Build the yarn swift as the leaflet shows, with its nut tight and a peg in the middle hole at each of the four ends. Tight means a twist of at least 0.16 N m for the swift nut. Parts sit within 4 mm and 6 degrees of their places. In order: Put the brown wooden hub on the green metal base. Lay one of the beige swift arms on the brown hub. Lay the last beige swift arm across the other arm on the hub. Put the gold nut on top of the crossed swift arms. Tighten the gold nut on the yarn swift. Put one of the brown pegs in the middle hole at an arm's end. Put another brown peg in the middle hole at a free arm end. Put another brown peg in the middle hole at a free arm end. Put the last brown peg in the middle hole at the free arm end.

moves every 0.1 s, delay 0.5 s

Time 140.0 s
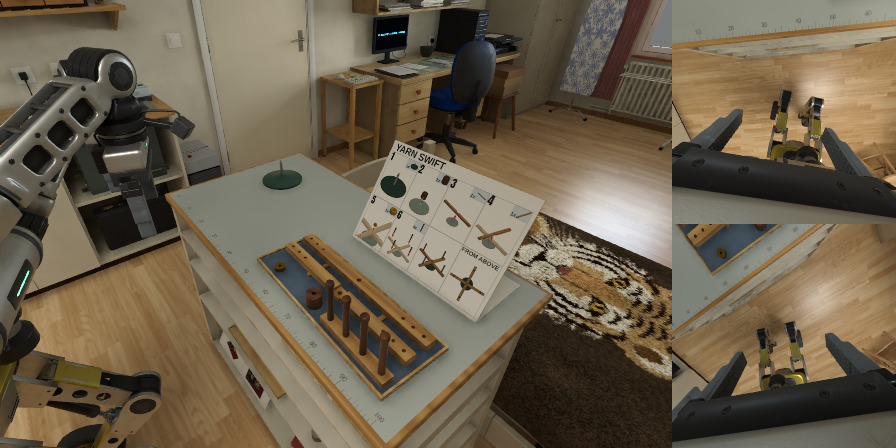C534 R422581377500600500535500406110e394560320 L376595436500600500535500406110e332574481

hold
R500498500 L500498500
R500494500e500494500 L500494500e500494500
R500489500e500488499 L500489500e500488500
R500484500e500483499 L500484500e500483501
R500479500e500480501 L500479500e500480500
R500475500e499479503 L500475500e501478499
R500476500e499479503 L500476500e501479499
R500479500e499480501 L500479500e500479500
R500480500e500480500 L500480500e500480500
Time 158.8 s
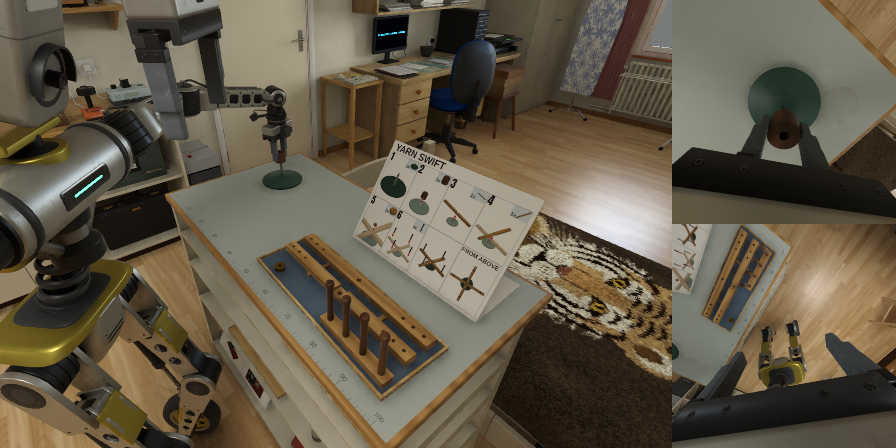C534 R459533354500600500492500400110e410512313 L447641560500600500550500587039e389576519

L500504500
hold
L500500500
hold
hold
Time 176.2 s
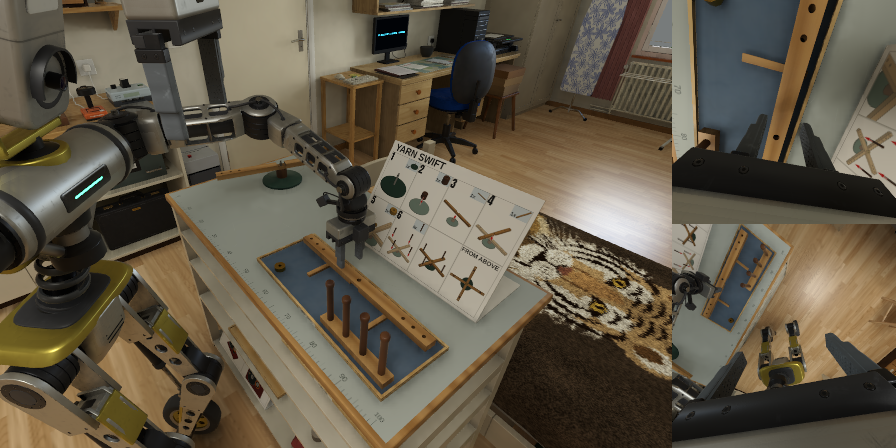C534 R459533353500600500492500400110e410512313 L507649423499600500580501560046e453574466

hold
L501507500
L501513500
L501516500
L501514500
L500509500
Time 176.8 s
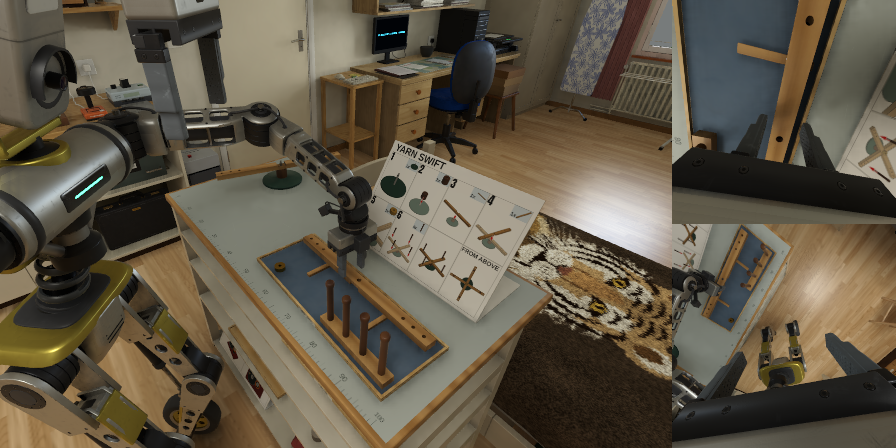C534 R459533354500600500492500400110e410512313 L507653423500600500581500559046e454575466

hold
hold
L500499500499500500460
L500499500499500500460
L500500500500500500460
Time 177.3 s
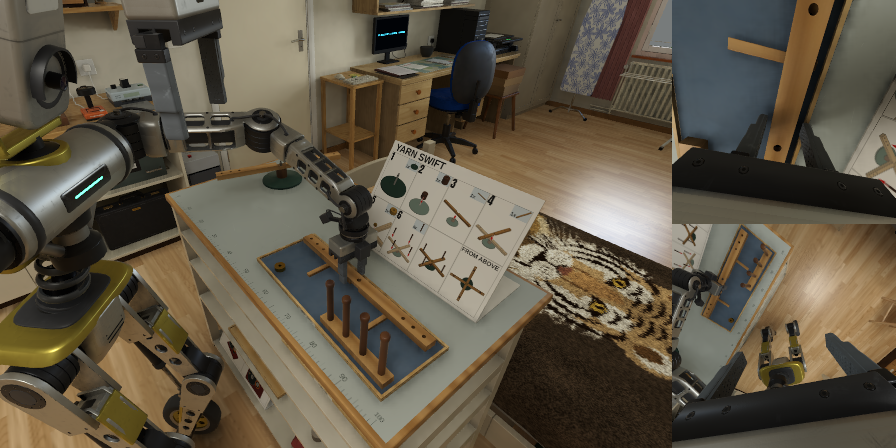C534 R459533353500600500492500400110e410512313 L507659423500600500581500559046e454579464

hold
hold
hold
L500494500
L500485500
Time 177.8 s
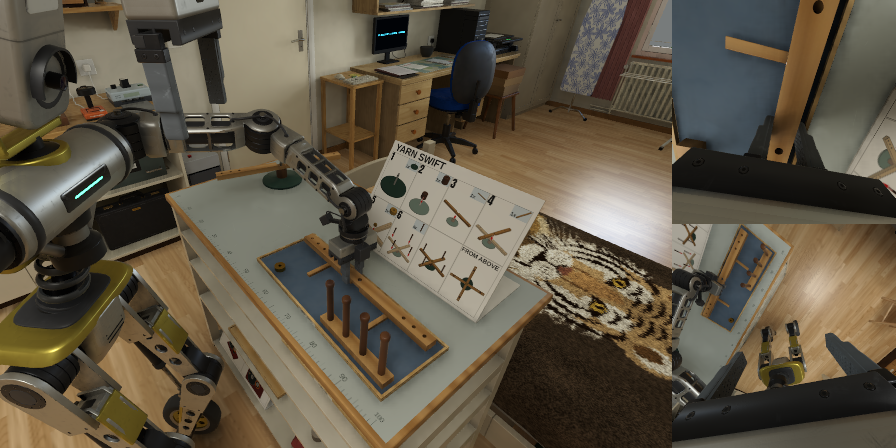C534 R459533354500600500492500400110e410512313 L507659423500600500581500559029e454579464

L500470499e500481505
L499460501e498476508
L496461510e495477515
L491470520500501500500
L486481534500502500500
L482490544500502500500
L480497549500502500500
L480500549500502501500
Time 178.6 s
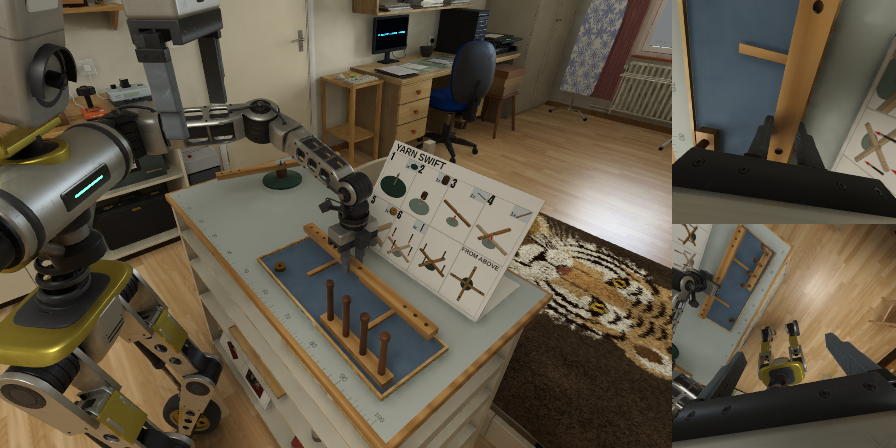C534 R459533353500600500492500400110e410512313 L507645423500600500581500559029e453569468

L481500549500502501500
L481500549500502500500
L479499549500502500500e468500532
L478498548500503501500e467500529
L479499549e466503526
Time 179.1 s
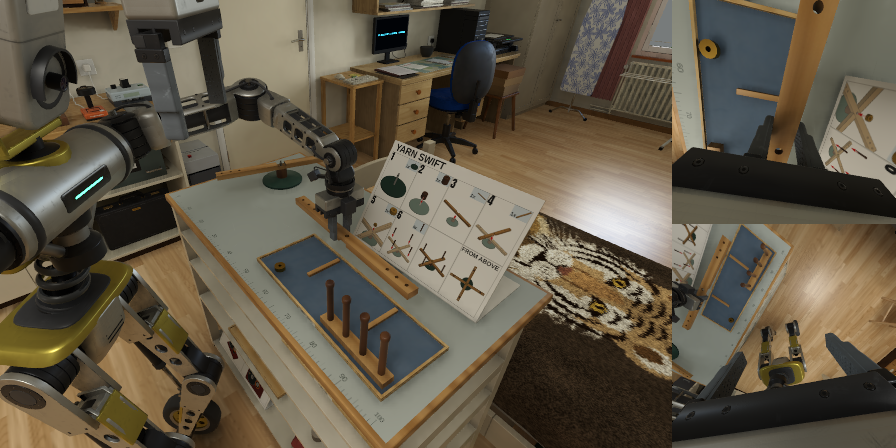C534 R459533354500600500492500400110e410513313 L498638445501600500583500556029e440565490

L481500551500502500500
L481500551500502500500
L480500550500502500500
L479498549501502500500
L479497549501502500500
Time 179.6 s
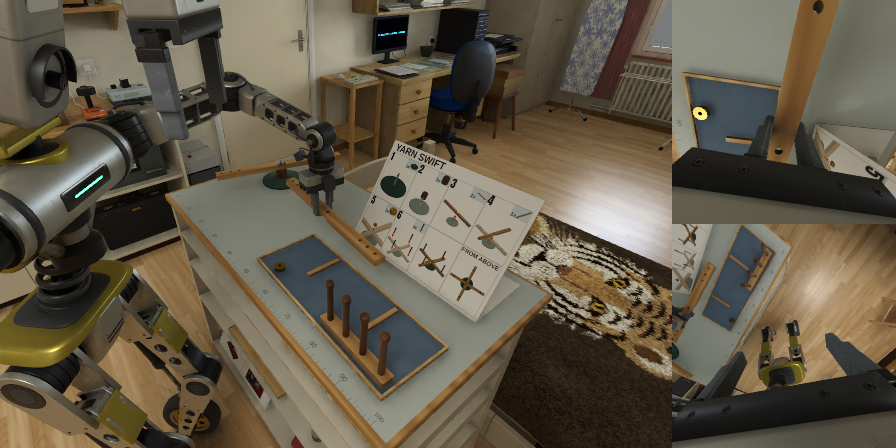C534 R459533354500600500492500400110e410512313 L486638472500600499586500552029e422566507

L479497549500502500500
L478498550500502500500
L478499551500502500500
L479500550500502500500
L479500550501502501500
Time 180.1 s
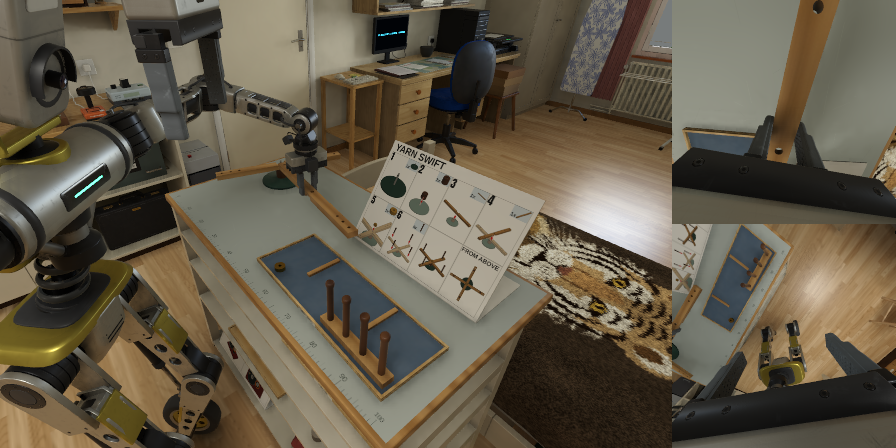C534 R459533354500600500492500400110e410512313 L474638500500600500588500548029e403571516

L479499550501502500500
L480499548500502500500e490506501
L481499548500502500500
L481499548500502500500
L481499547501502500500
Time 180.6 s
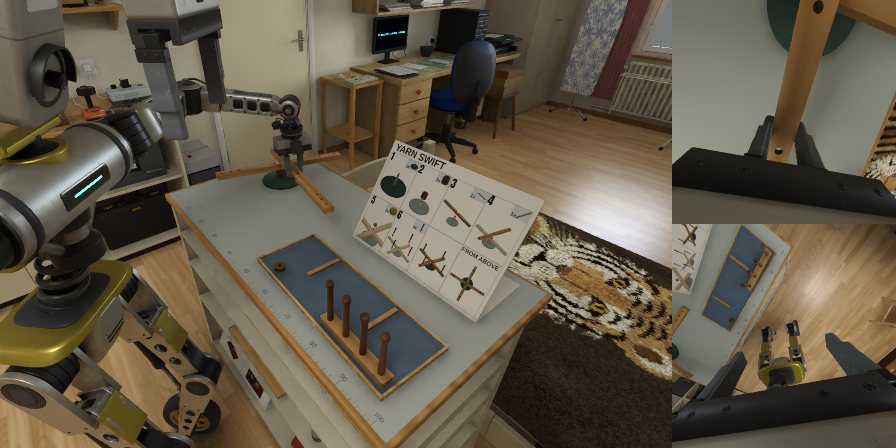C534 R459533354500600500492500400110e410512313 L462638528500600499590500544029e390575519

L484500540501502500500
L488502531
L493507519501501500500
L497510508
L500507502
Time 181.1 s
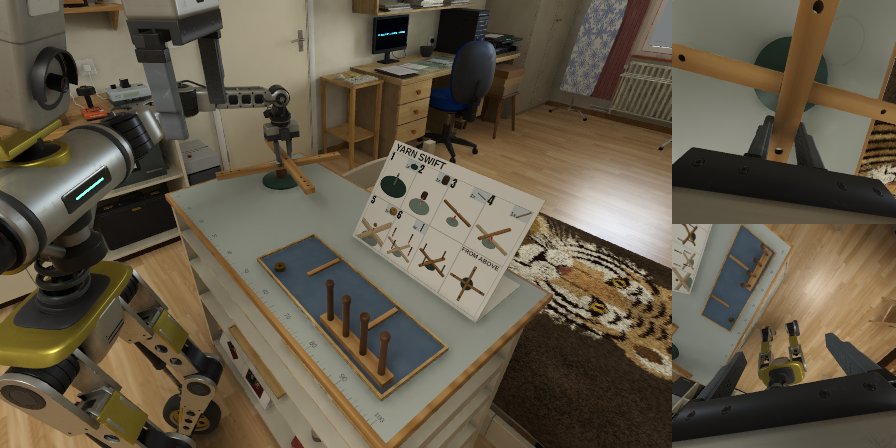C534 R459533354500600500492500400110e410513314 L450637555500600499592500540029e388576519

hold
L500500500
hold
hold
hold
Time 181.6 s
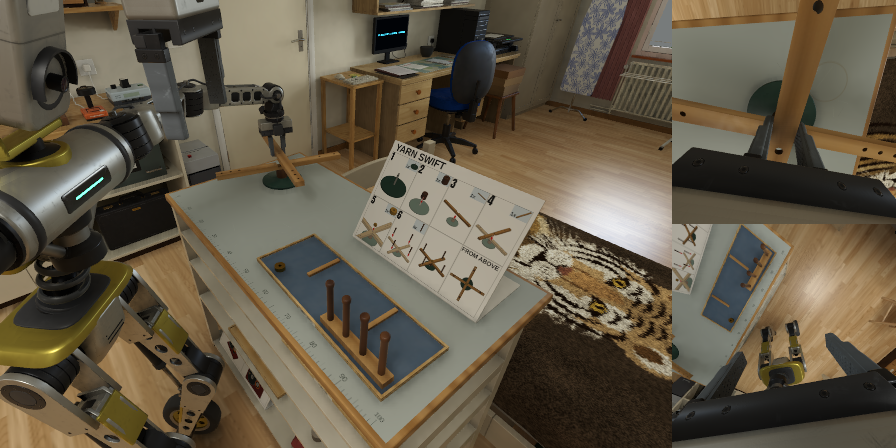C534 R459533354500600500492500400110e410513314 L444641567500600500593500538029e392576518

hold
L500500500
L501501500
L501503501
L500505501
L500505500
L500505500
L500505500
L500505500
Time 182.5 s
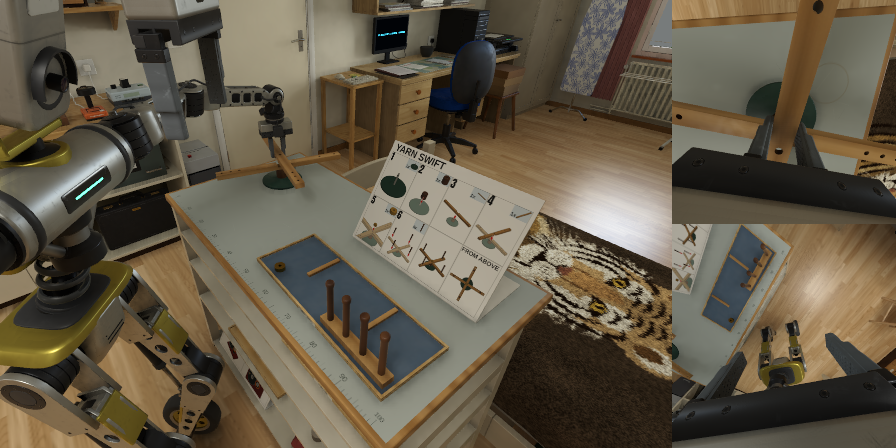C534 R459533354500600500492500400110e410513314 L445641567500600500592500538029e393576518

L500504500
L499504500
L499504500
L500504500
L501504500
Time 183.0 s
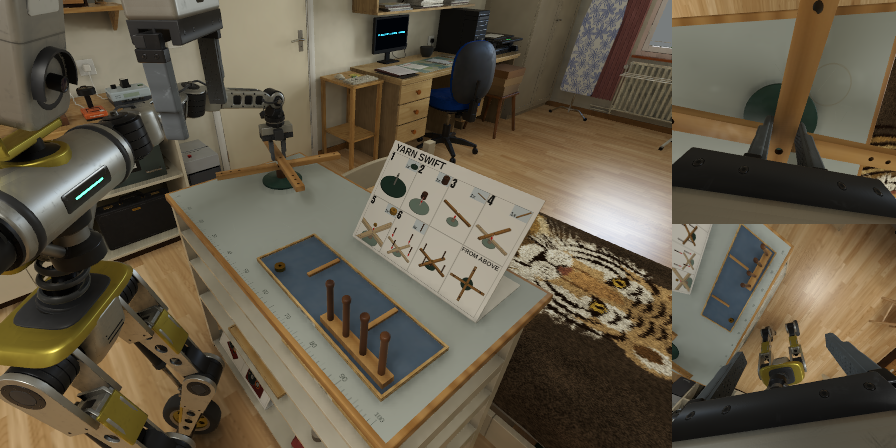C534 R459533354500600500492500400110e410513314 L445645567500600500592500538029e394576518

L500504500
L500500500500500500500
hold
hold
hold
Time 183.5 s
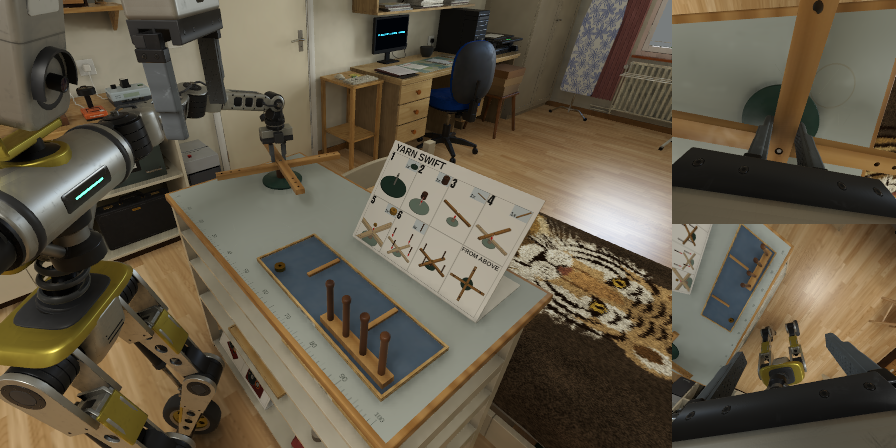C534 R459533354500600500492500400110e410513314 L445647567500600500593500538029e395576518

hold
hold
hold
hold
L501500499
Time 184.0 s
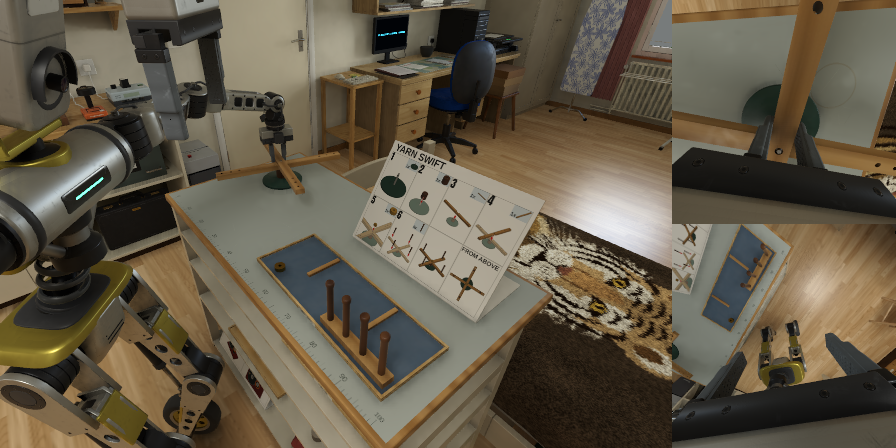C534 R459533354500600500492500400110e410513314 L445647567500600500593500538029e395576518

L500500498
L499501498
L498500500
L498500501
L498500502
L500501502
L501501502
L502501501
L502501500
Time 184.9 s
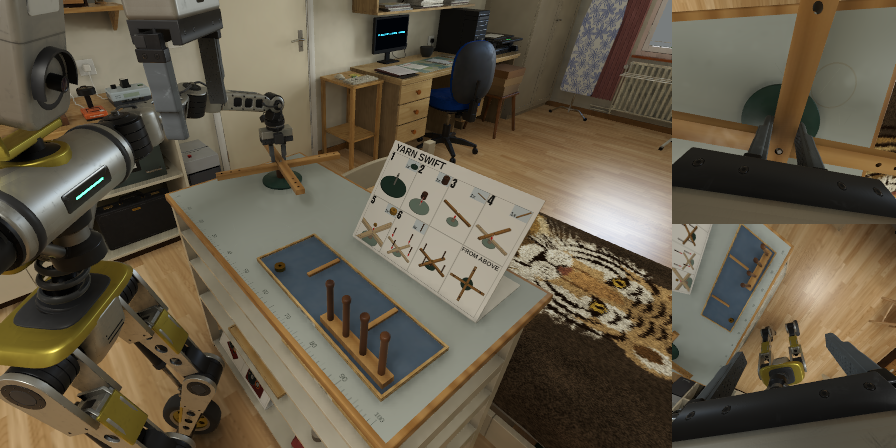C534 R459533354500600500492500400110e410513314 L445648567500600500592500538029e394576518

L502501499
L501501498
L500500498
hold
L499500499
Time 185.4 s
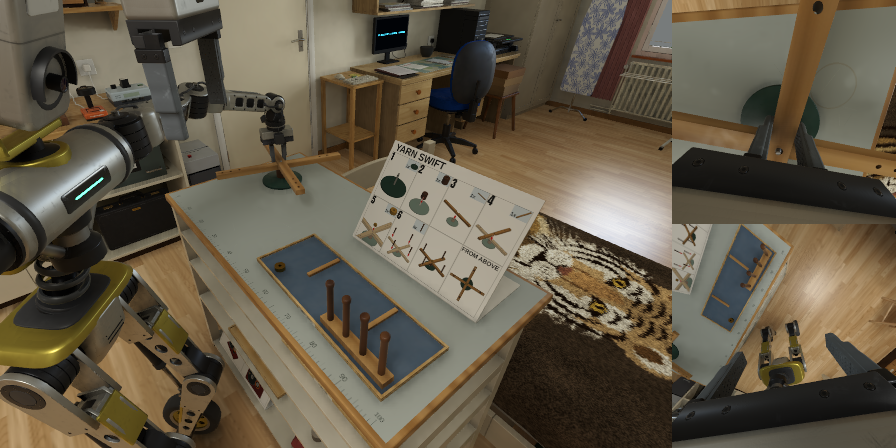C534 R459533353500600500492500400110e410513314 L445648567500600500593500538029e396576518

L499501500
hold
L500500501
hold
L500500500
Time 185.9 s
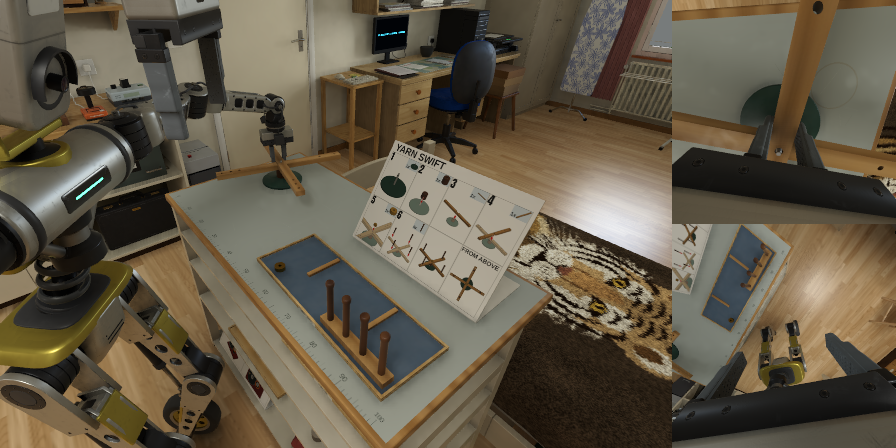C534 R459533354500600500492500400110e410513314 L445649567500600500592500538029e395576518

hold
hold
L500500500
L500501500
hold
L500501500500500500517
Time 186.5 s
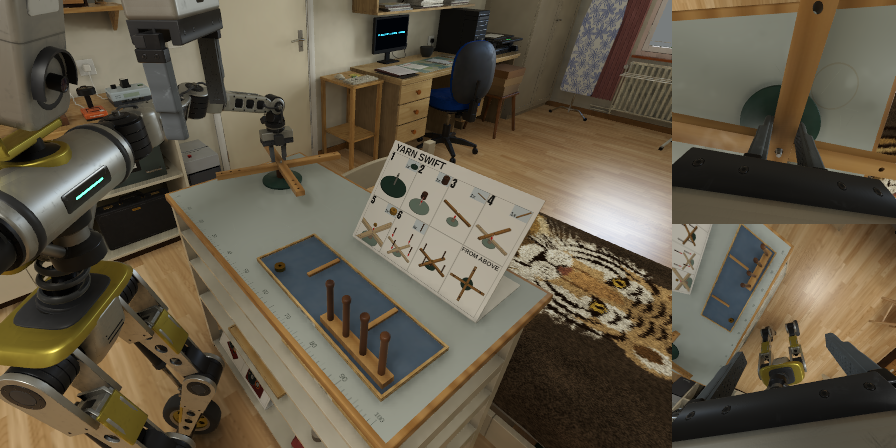C534 R459533354500600500492500400110e410513314 L445649567500600500593500538029e395576518

hold
hold
hold
hold
L500495500
L500488500
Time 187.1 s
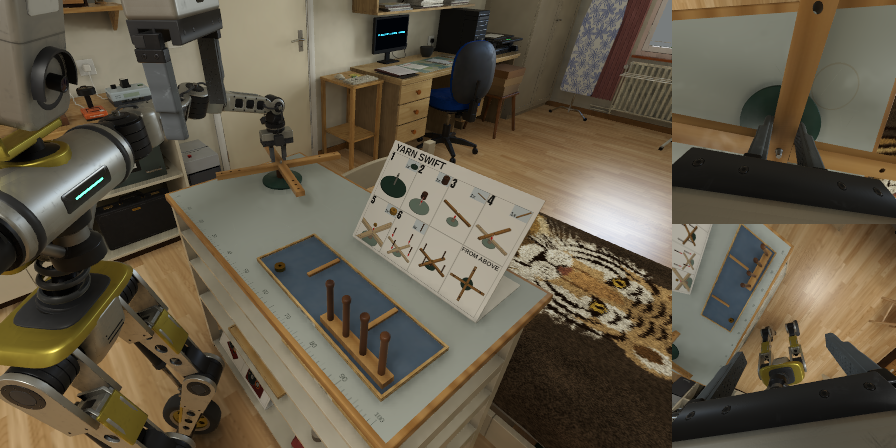C534 R459533353500600500492500400110e410513314 L445649567500600500592500538046e396576518

L499480497
L499474493500502500503
L497480481500505500500
L495491466500508500495
L494499456500510500500
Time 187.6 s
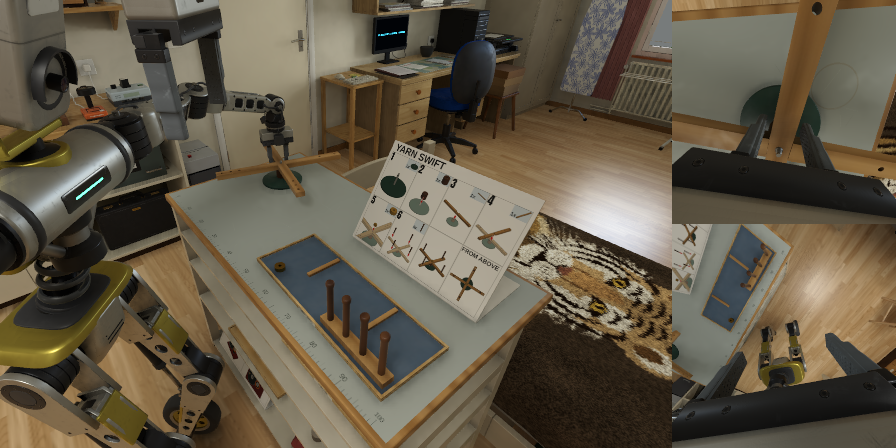C534 R459533354500600500492500400110e410513314 L445647567500600500593500538046e395576518

L494504450500512500500
L495506447499513501500e476506498
L497505446499513501500e483506498
L500505446499513500500e489503499
L500505446499513500500e494500499
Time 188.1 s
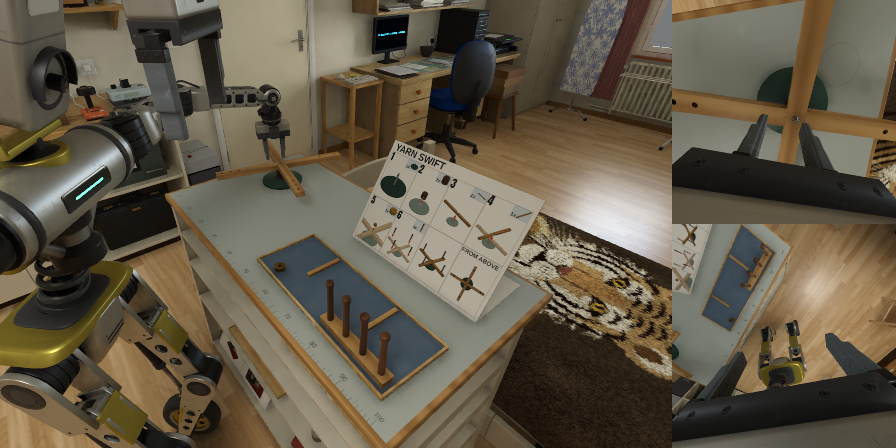C534 R459533354500600500492500400110e410513314 L443639554500600500596499527044e380577519

L500505447499513501500e499500500
L501505446499513500500e504497501
L502506446499514500500e510498501
L505505448499514500500e517498501
L508505449499513500500e525497502
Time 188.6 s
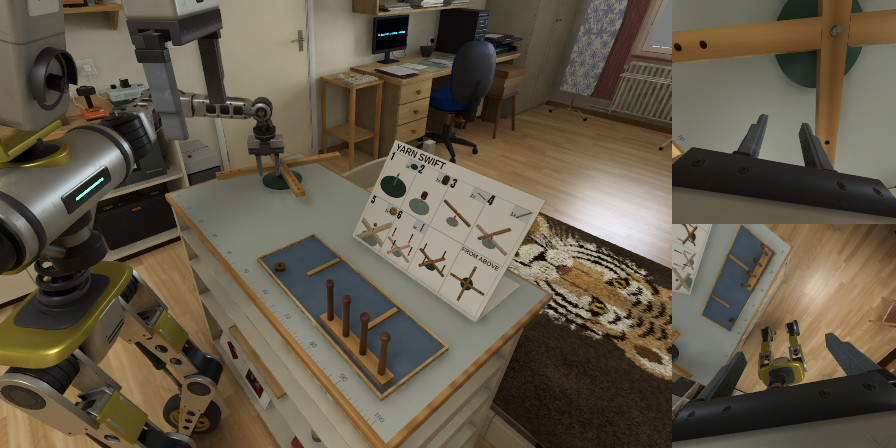C534 R459533353500600500492500400110e410513314 L442642524500600501600500503044e371579518

L509505448499513500500
L509505447500513501500
L510505446500513500500
L512505446499513500500
L514505447499513500500e554494487
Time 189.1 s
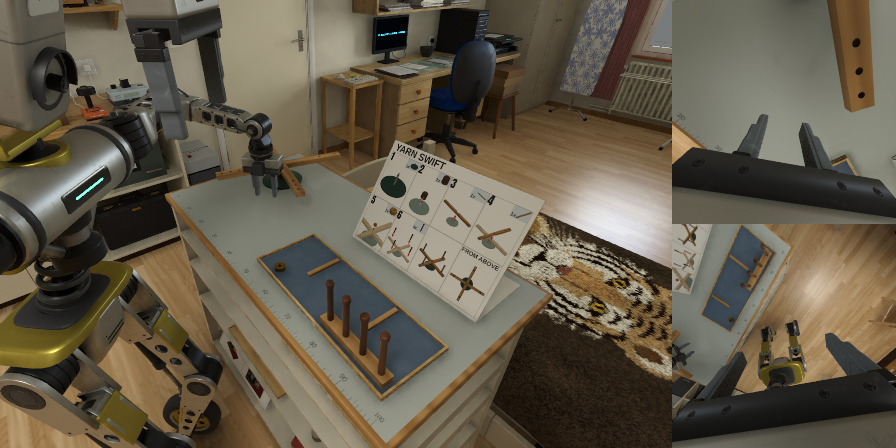C534 R459533354500600500492500400110e410513314 L445644495500600501597500477044e378577519

L515504448499513500500e556493482
L514504450500513500500e553496477
L516504450500513500500e551498472
L517505450499512500500e548498468
L516507456499511500500
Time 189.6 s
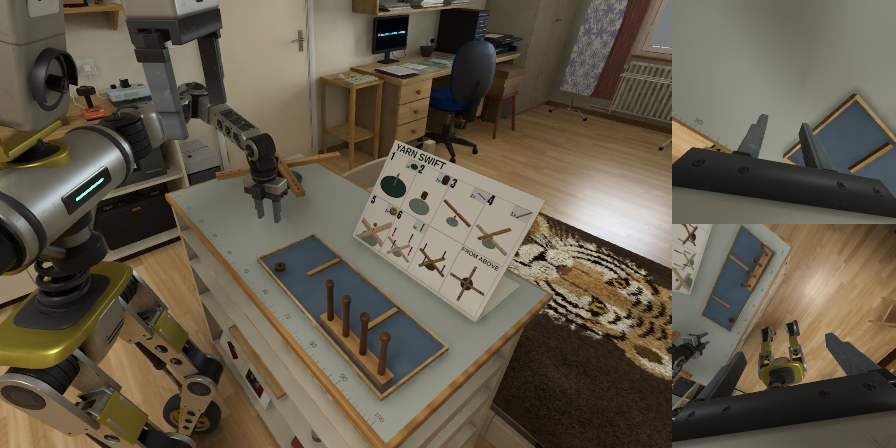C534 R459533354500600500492500400110e410512314 L452647465500600500588500453044e403575516

L514509466500509499500
L508513479500506499500
L502515491
L499511497
hold
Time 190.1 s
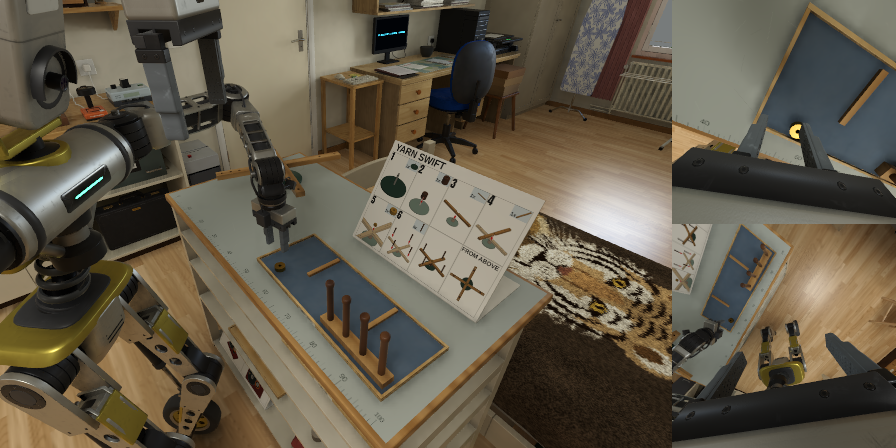C534 R459533353500600500492500400110e410513314 L461650438499600500575501434044e431574500

hold
hold
hold
L497503501499500500500
L494507502499501501500
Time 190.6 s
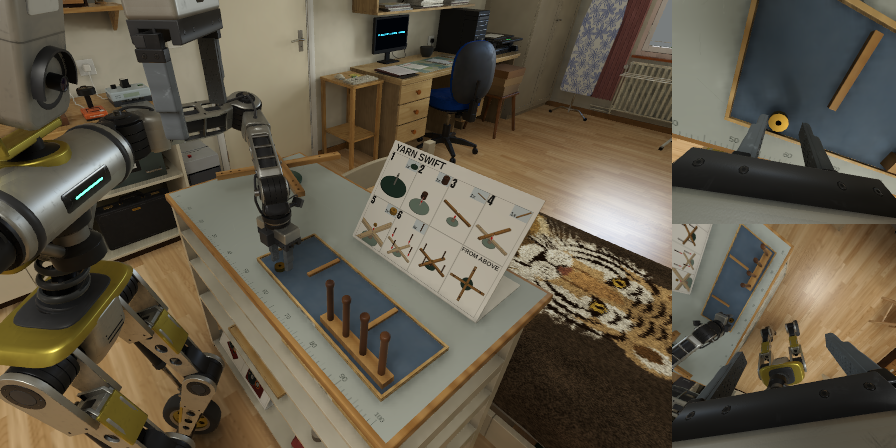C534 R459533354500600500492500400110e410513314 L463656432500600501571500430044e437577495

L495511502
L498512501500500500500
L500507500
L500502500
hold
L500500500500500500460
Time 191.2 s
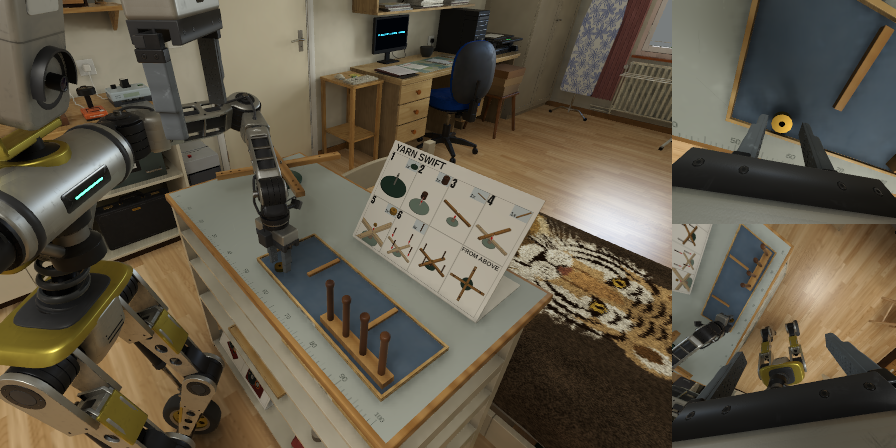C534 R459533354500600500492500400110e410513314 L461659433499600500571500429044e436578496

L500500500500500500460
L500500500500500500470
hold
hold
hold
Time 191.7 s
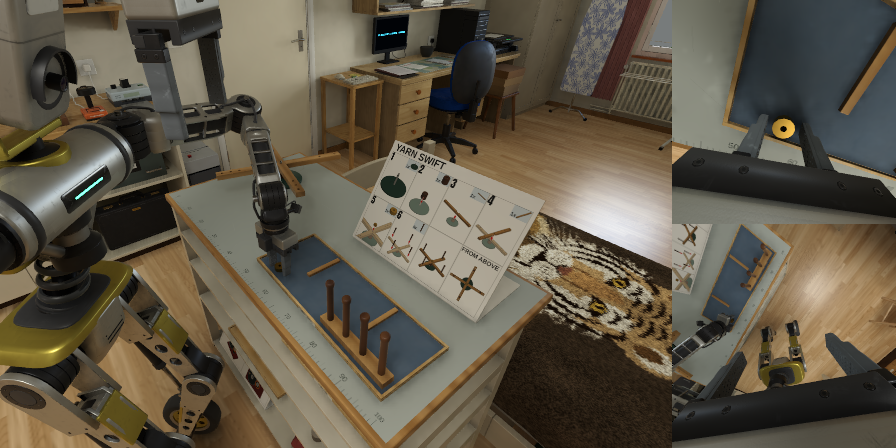C534 R459533354500600500492500400110e410513314 L461660433500600500571500430030e436579496

L500493500
L501485500
L501472500
L500462501500499500500
L498463507500495500500
L497470514500491500500e486486512
L498480520500487500500
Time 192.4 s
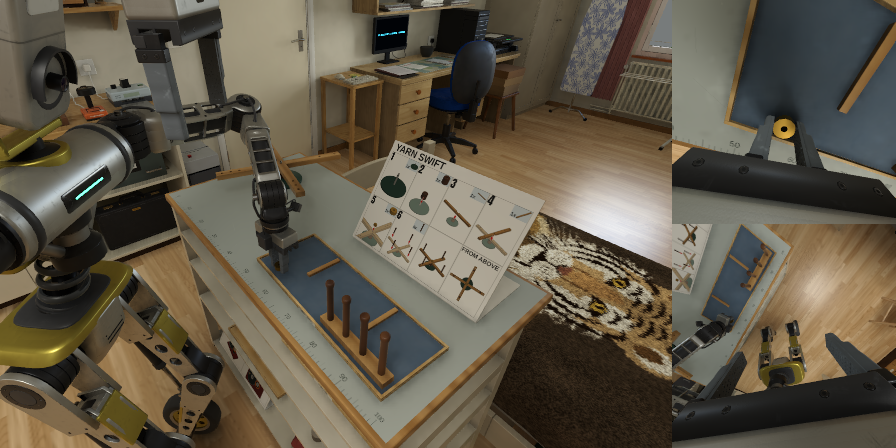C534 R459533354500600500492500400110e410513314 L461657433500600499571500430027e436577496

L498489524500484501500
L498495526500482501500
L499498527501481500500
L498499527501482500500
L498499527500482500500
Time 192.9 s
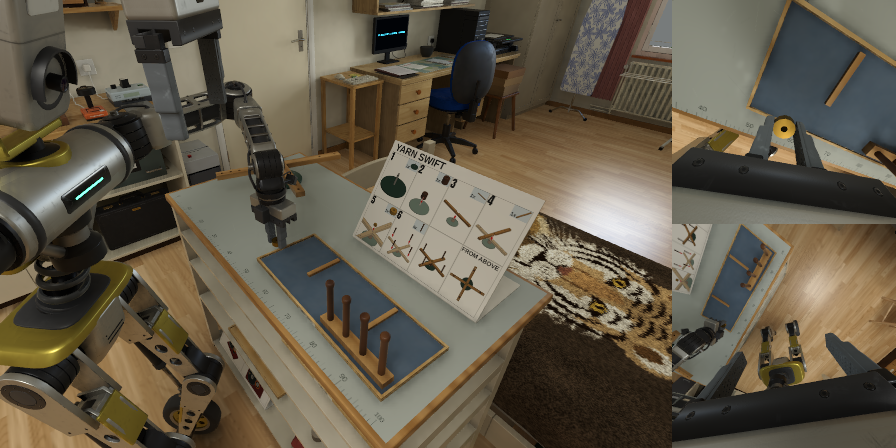C534 R459533353500600500492500400110e410513314 L460640439500600499580499439027e429570503

L499498527500482500500
L499498526501482500500
L498499526501481500500
L498500526500481500500
L498499526500482500500
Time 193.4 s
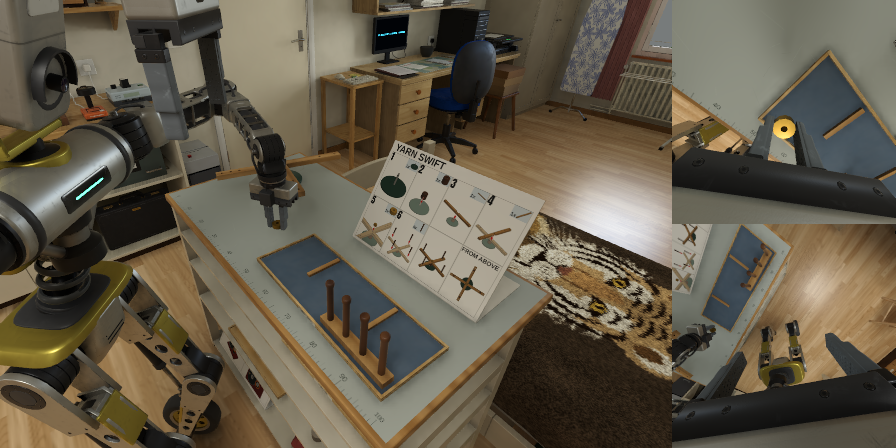C534 R459533353500600500492500400110e410513314 L459639453500600499596500471027e416572511

L498499526501482500500
L497499526501482500500
L497500526500482500500
L497499526500482500500
L498499527500482500500
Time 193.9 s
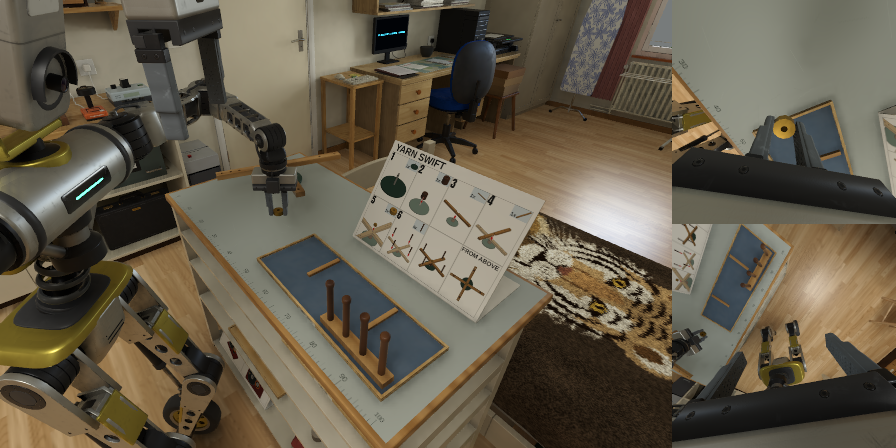C534 R459533354500600500492500400110e410513314 L458638468500600499600500506027e404574516

L498499527500482500500
L497500528500482500500
L497499528501482500500
L497499527501482500500
L498499526500482500500
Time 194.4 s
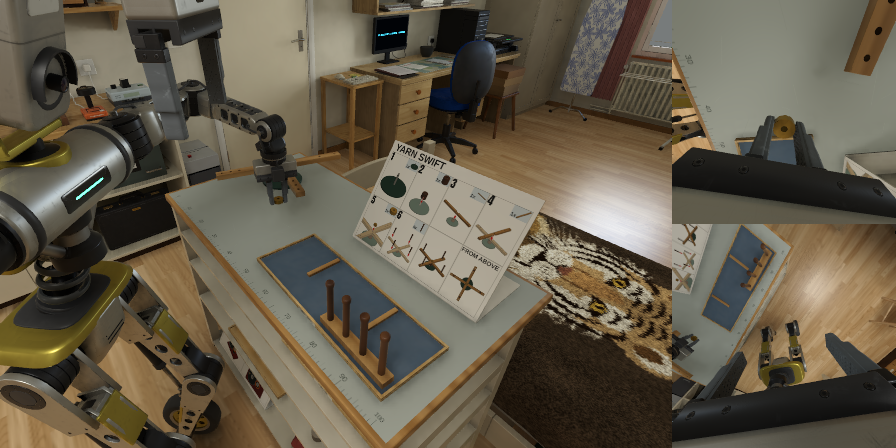C534 R459533354500600500492500400110e410513314 L456638483500600500592500540027e393575518

L498499526500481500500
L498499526500481500500
L498499526501482500500e491504500
L498499527501482500500e493505499
L498499527500482500500
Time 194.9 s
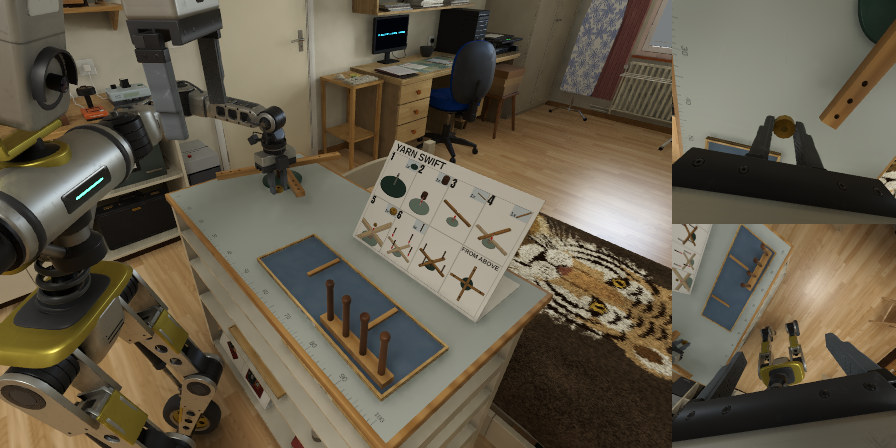C534 R459533353500600500492500400110e410513314 L454637498500600500572500569027e385576519

L498499526500482500500
L497500526501482500500
L497500527501482500500
L498500527500482500500
L498500527500482500500
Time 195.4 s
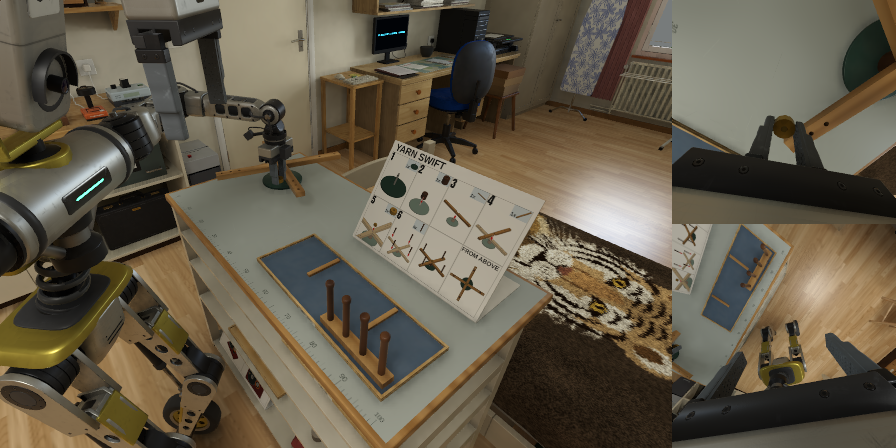C534 R459533354500600500492500400110e410513314 L453637513500600500543500590027e381577519

L498500527500482500500
L497500527500482500500
L497499526501482500500
L497499526501481500500
L498498526500482500500
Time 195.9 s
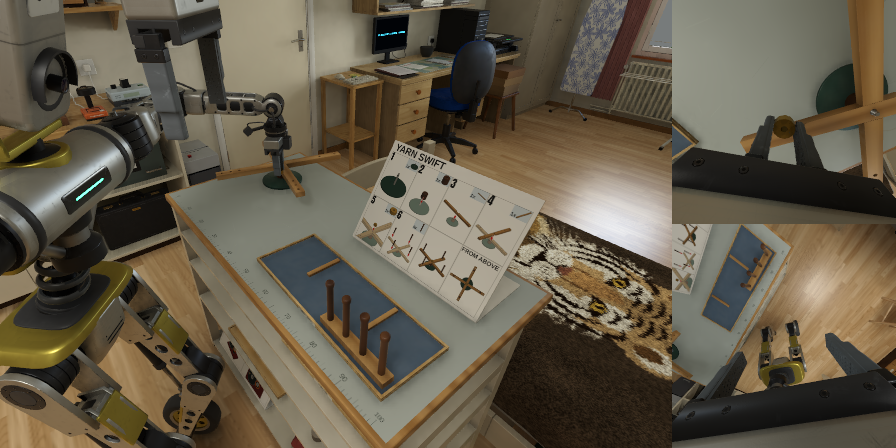C534 R459533354500600500492500400110e410513314 L451637528500600500509500600027e380577519

L498498526500482500500
L498498526501482500500
L498499527501482500500
L498500527500482500500
L498502524500483500500
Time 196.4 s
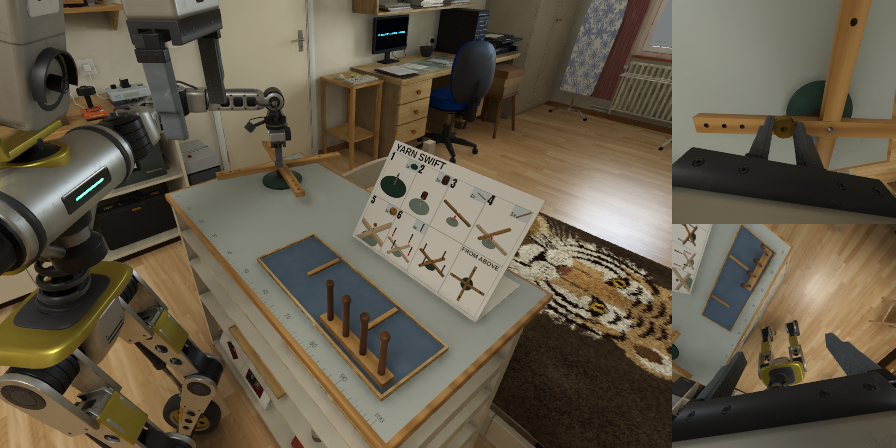C534 R459533353500600500492500400110e410513314 L449636543500600500474500596027e381577519

L499504521501486500500
L500508513501491500500
L500511506501496500500
L499507502
hold
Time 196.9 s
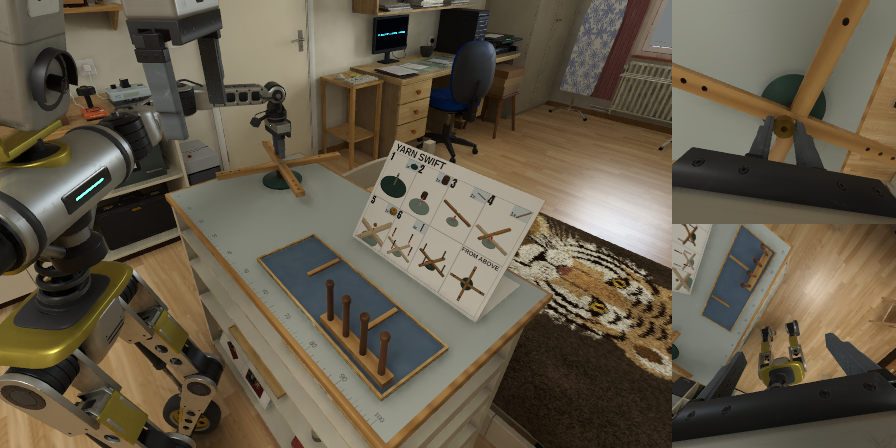C534 R459533354500600500492500400110e410513314 L448636557500600499442500582027e387576519

L500500500
hold
hold
hold
hold
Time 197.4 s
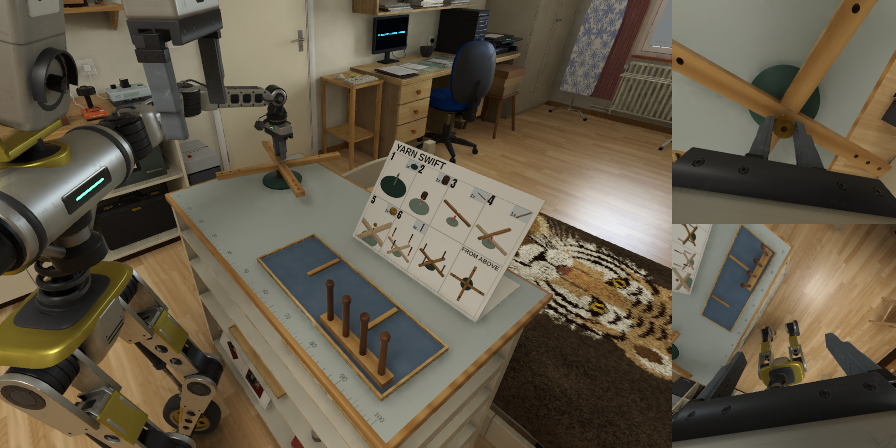C534 R459533353500600500492500400110e410513314 L448640561500600501435499576027e390576519

Re496497502
L499501499
L499503499
L500505500
L501505500
L501505500
L500504500
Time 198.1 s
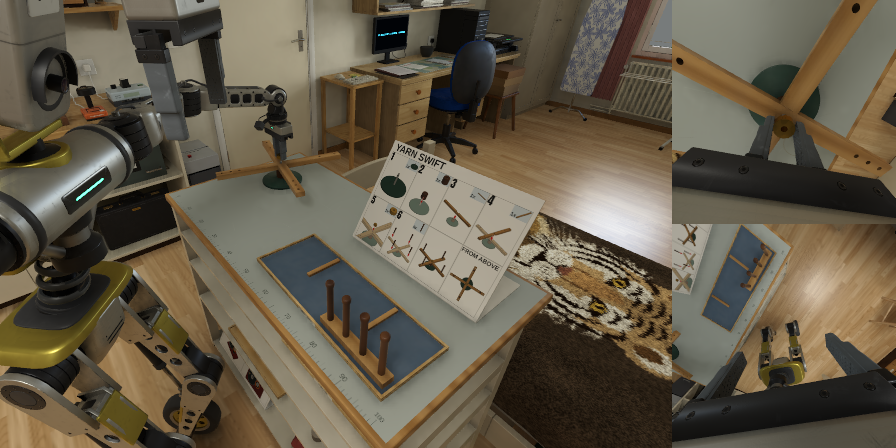C534 R459533354500600500492500400110e409512314 L448640561500600501436499576027e390576519

L500502500
hold
hold
L500501500499521500500
L500501500499542500500
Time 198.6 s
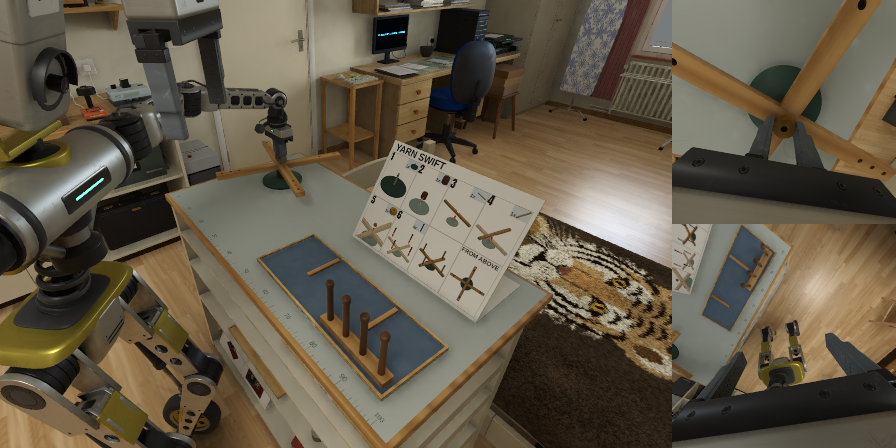C534 R459533353500600500492500400110e409512314 L448642561500600501435499576027e390576519

L500501500500549500500
L500501500500549500500
L500501500500549500500
L500502500500549500500
L499502500500549500500
L499502501500550500500
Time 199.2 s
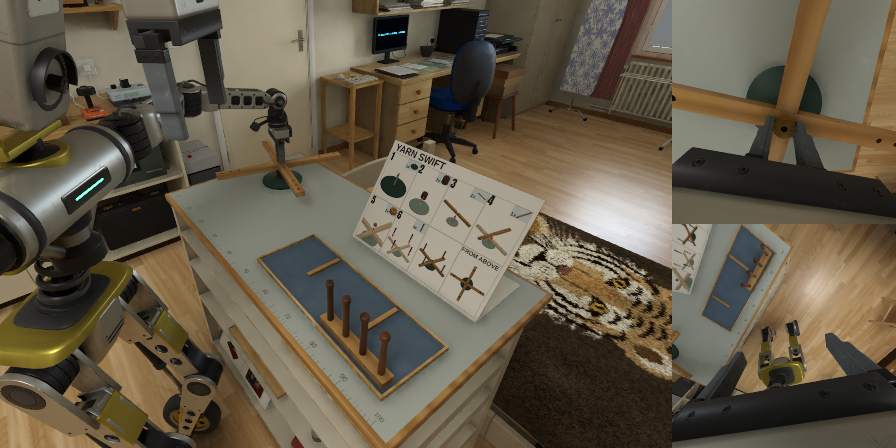C534 R459533353500600500492500400110e409512314 L448643561500600500480500598027e390576519

L499502501500550500500
L500502501500549500500
L500502501500549500500
L500502501500549500500
L500502501500549500500
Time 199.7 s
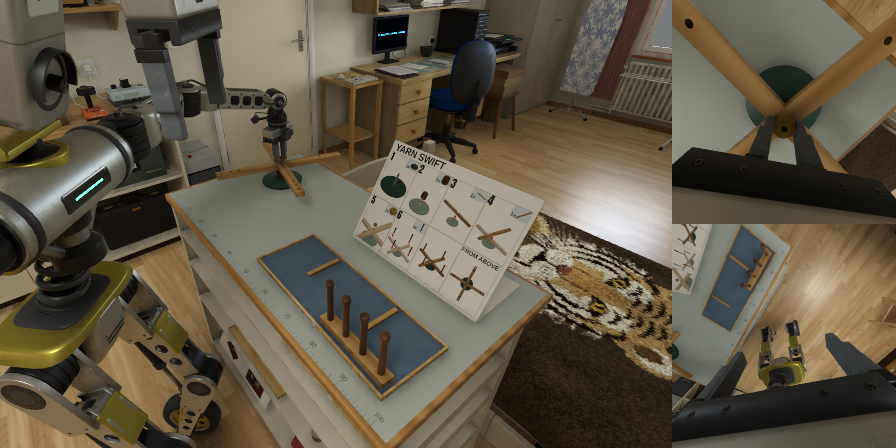C534 R459533353500600500492500400110e409512314 L448643560500600500568500573027e390576519

L500502501500549500500
L500502501500549500500
L501502501500546500500
L501502501500529500500
hold
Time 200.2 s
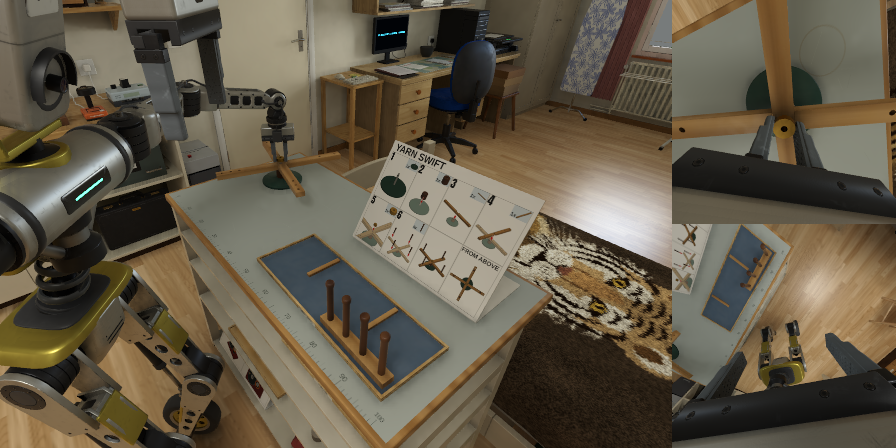C534 R459533353500600500492500400110e409512314 L447643560500600500599500488027e390575519

hold
hold
L500501500500500500500
hold
hold
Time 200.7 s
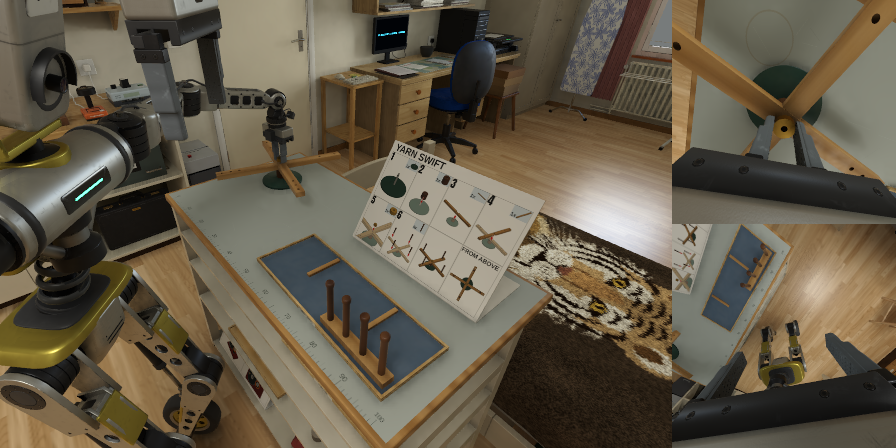C534 R459533353500600500492500400110e409512314 L447643560500600500573500432027e390575519

hold
L500500500500500500500
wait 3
L500500500500500500515
L500501500500500500511
L500502500500499500500
hold
L499500500500495500500
L499500500500475500500
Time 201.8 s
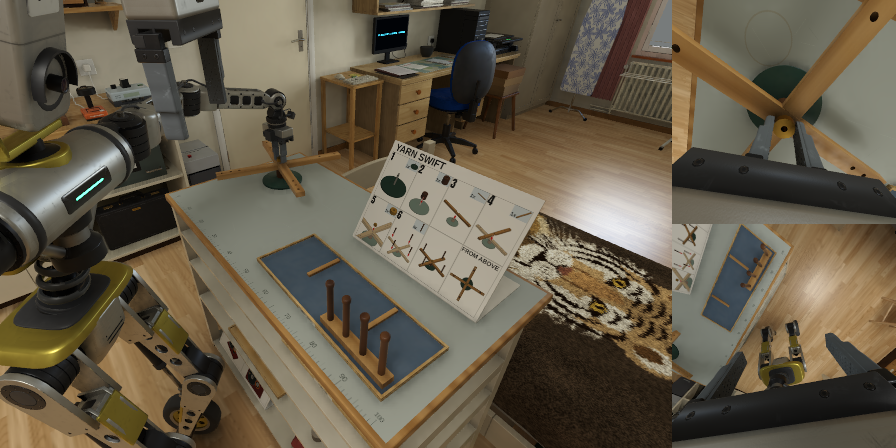C534 R459533353500600500492500400110e409512314 L447643560500600500573500431027e390575519

L500500501500455500500
L500500501500448500500
L500500500500447500500
L500500500500446500500
L501500500500446500500
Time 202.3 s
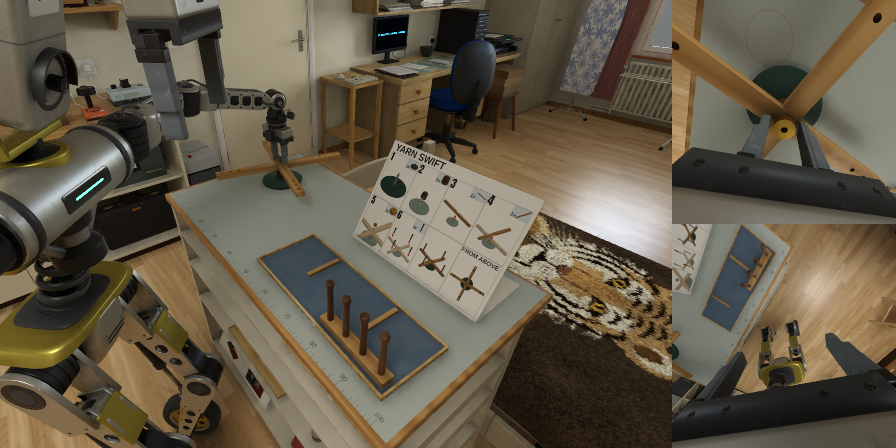C534 R459533354500600500492500400110e409512314 L447643560500600500579500438038e389575519

L501501500500447500500
L500500500500447500500
L500500500500446500500
L500500500500446500500
L500500500500447500500
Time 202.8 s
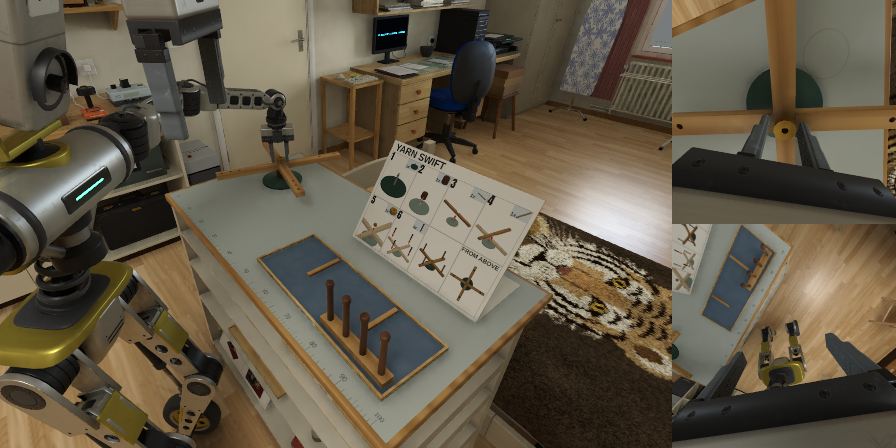C534 R459533353500600500492500400110e409512314 L447643561500600500594500533038e390575519

L500500500500447500500
L500500499500446500500
L500500499500446500500
L500500500500447500500
L500501500500447500500
